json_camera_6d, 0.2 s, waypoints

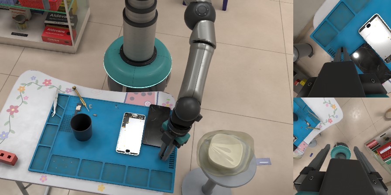R -347 -324 1012, -6 57 82, -60 -67 43, 80. L 55 186 1003, -25 69 68, -67 -63 39, 7. Camera 1589, 6 -57 -82
{"right": {"position": [-0.347, -0.324, 1.012], "rotation": [-0.796, 0.469, -0.383, -0.603, -0.673, 0.428], "gripper": 0.080}, "left": {"position": [0.055, 0.186, 1.003], "rotation": [-0.698, 0.361, -0.618, -0.671, -0.630, 0.391], "gripper": 0.007}}

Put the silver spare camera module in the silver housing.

{"right": {"position": [-0.347, -0.324, 1.012], "rotation": [-0.796, 0.469, -0.383, -0.603, -0.673, 0.428], "gripper": 0.080}, "left": {"position": [0.053, 0.175, 0.991], "rotation": [-0.698, 0.361, -0.618, -0.671, -0.630, 0.391], "gripper": 0.004}}
